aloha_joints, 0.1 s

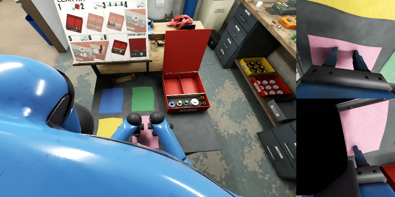R joints -53 3 97 0 -100 -65, 307 85 15, 0 0 -100, 89 47 0, 51. L joints -10 -29 125 0 -96 -52, 251 186 17, -1 1 -100, 88 47 0, 47. Torso joints 716. Base. Head 26 60. Camera 90 29 825, 45 22 -87, 44 -90 0
[-0.179, -0.512, 2.183, -0.004, -1.677, -0.902, 0.50, -0.923, 0.060, 1.685, 0.001, -1.749, -1.132, 0.54, 0.716, 0.000, 0.000, 0.000, 0.451, 1.049]

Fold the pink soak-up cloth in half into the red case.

[-0.179, -0.512, 2.179, -0.004, -1.673, -0.903, 0.50, -0.924, 0.057, 1.684, 0.001, -1.745, -1.130, 0.54, 0.716, 0.000, 0.000, 0.000, 0.449, 1.050]
